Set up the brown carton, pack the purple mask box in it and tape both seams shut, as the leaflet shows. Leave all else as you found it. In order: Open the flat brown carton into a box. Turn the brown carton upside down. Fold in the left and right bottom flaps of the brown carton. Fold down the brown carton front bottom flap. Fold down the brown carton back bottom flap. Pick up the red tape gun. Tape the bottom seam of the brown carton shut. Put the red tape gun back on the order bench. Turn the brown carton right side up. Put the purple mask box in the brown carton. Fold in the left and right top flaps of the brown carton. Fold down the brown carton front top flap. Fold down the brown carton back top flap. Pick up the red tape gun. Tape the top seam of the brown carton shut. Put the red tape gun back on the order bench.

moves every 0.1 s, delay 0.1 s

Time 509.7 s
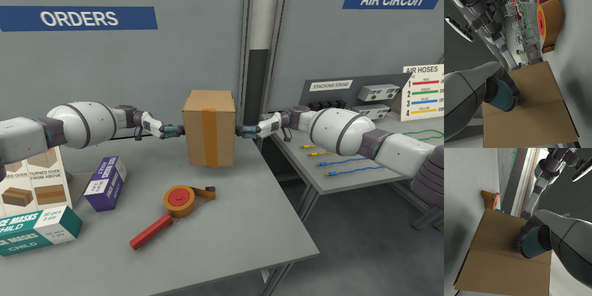C539 R512592400409519536461482410000t520554652i530565653m506560653e616562307 L458592400592519534462518591000t518447652i526436654m506438653e374549305 E500538

R495502499517498500500t504521491 L507502499517503499500
R495502499517497500500 L507501499517503499500
R495502499517497500500 L507501500517502499500
R495501500517498500500t504522491 L507501500517502499500
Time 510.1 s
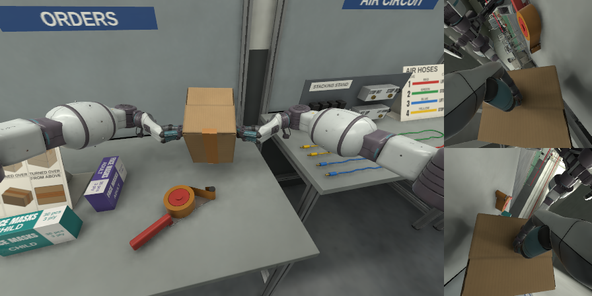C539 R512592400407510537464505407000t520554652i530565653m506560653e617563306 L458592400593510535465496594000t518447652i526436654m506438653e373550304 E500538

R495501499517498500500 L507501500518502500500
R495502499517498500500 L507501499518502500500
R495502499517498499500 L507501499517502500500
R495501500517498499500 L507501499517503500500
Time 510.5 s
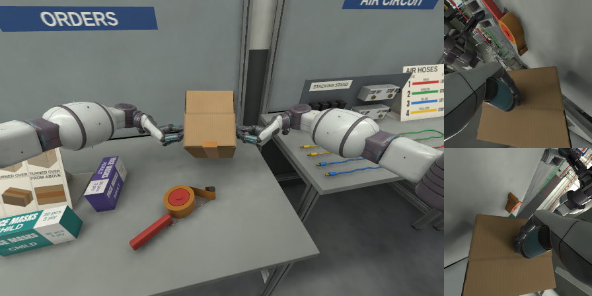C539 R512593399407502536466525409000t520554652i530565653m506560653e618564305 L459593400594502534468475591000t518447652i526436654m506438653e371550303 E500538

R495501500517498499500 L507500500517503500500
R495501499517498499500 L507501500517502500500
R495500499517498499500 L507501500516502500500
R495500499517498499500 L507500499516502501500
